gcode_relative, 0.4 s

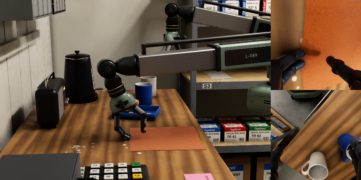R 618 125 1063, 0 0 -100, 0 100 0, 126, tips 0 -75 146, 12 74 147, -12 74 147. L 385 645 907, -27 -26 -93, -66 -66 37, 40, tips 0 29 146, 12 -27 147, -12 -28 147. Camera -524 1639 1365, 66 -72 -22, -74 -67 -1

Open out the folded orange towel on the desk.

T2 G91 G1 X1.6 Y1.3 Z-0.1 A0.0 B0.0 C0.0 S44.4
T2 M100 (index) 0.0 -0.1 -1.0
T2 M100 (middle) 0.0 0.1 -1.2
